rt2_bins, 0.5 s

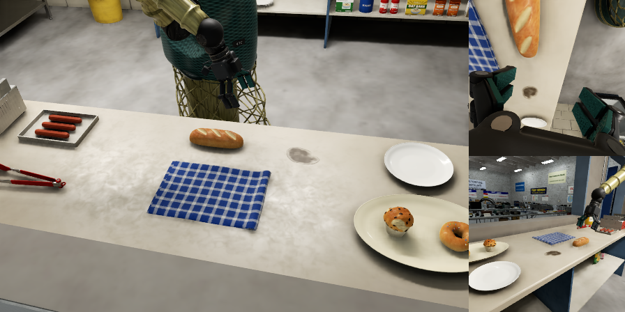R 658 -262 154, 31 24 -92, -55 84 4, 108. Camera 1691 -840 940, -67 35 -66, 51 86 -6

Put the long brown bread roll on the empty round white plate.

0 123 70 114 133 113 152 17
